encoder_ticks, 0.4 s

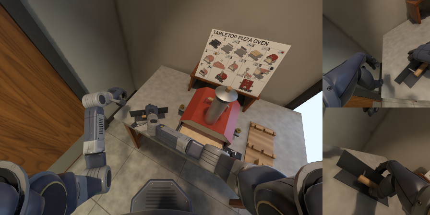R joints -11 31 -54 52 -38 -43 82, 582 83 55, 39 6 -92, 91 14 40, 45, tips 15 15 124, 23 75 125, 6 75 125, -10 40 62, -20 39 56. L joints 17 20 -9 93 18 -65 -18, 578 232 193, 20 -4 -98, -96 17 -21, 39, tips 15 -20 124, 24 -74 125, 6 -74 125, -10 -41 66, -21 -39 59. Torso joints 650. Base. Head 0 53. Camera 108 1 762, 59 0 -80, 0 -100 0
1926,2405,1431,2644,1616,1563,2981,45,15,15,124,23,75,125,6,75,125,-10,40,62,-20,39,56,2245,2273,1947,3103,2253,1306,1842,39,15,-20,124,24,-74,125,6,-74,125,-10,-41,66,-21,-39,59,650,0,0,2048,2049,2655

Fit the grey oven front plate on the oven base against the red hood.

1955,2409,1415,2717,1667,1522,2915,30,16,30,123,23,67,124,6,67,123,-10,41,58,-20,39,54,2245,2273,1947,3104,2253,1305,1842,39,16,-20,124,24,-74,125,6,-73,125,-10,-41,66,-21,-39,59,650,0,0,2048,2050,2655
